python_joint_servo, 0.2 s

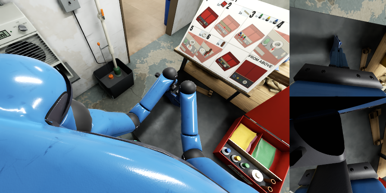R joints -27 16 100 -9 -104 -43, 523 -25 108, 25 -4 -97, 89 -39 24, 2. L joints -16 18 97 0 -100 -97, 568 75 106, 24 -6 -97, 89 -39 25, 3. Torso joints 691. Base. Head 26 60. Camera 90 29 800, 45 22 -87, 44 -90 0
right.servo_j([-0.475, 0.276, 1.753, -0.153, -1.818, -0.742])
right.gripper.move(0.002)
left.servo_j([-0.283, 0.315, 1.690, -0.007, -1.749, -1.700])
left.gripper.move(0.003)
torso.move(0.691)
base.move(0.000, 0.000, 0.000)
head.move(0.451, 1.049)

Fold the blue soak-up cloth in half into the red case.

right.servo_j([-0.524, 0.225, 1.884, -0.198, -1.845, -0.709])
right.gripper.move(0.000)
left.servo_j([-0.290, 0.242, 1.853, -0.021, -1.770, -1.708])
head.move(0.449, 1.050)
